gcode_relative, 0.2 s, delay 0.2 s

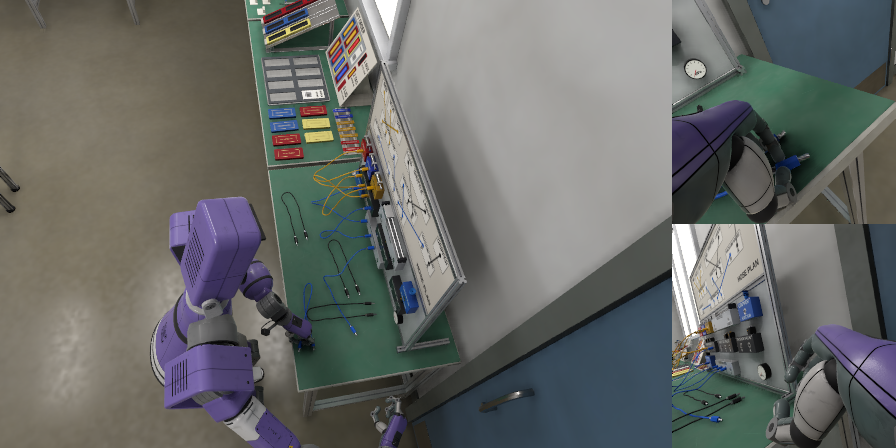R 475 -264 120, -10 86 -50, 80 37 47, 12, tips 18 28 106, 18 66 108, 6 43 74, -10 40 66. L 255 -5 1, -2 -23 -97, -95 32 -6, 0, tips 18 -37 106, 18 -60 107, 6 -44 65, -10 -42 58. Base. Camera 167 -446 1576, 17 50 -85, 98 -19 8

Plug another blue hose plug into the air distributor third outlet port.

T1 G91 G1 X0.0 Y0.0 Z0.0 A0.0 B0.0 C0.0 S12.0
T2 G91 G1 X0.5 Y0.5 Z6.8 A0.0 B0.0 C0.0 S0.1
T2 M100 (thumb) 0.2 -2.0 -0.9
T2 M100 (index) 1.1 1.7 0.0
